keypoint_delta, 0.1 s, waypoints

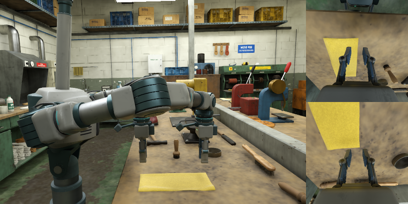R 186 319 798, -1 100 3, 1 -3 100, 32. L -47 314 807, 1 100 4, 1 -4 100, 32. Base. Camera 1242, 0 12 99, 100 3 0

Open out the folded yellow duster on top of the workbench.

R501501503500500500500499500 L498501498500500498500500498 B500500500
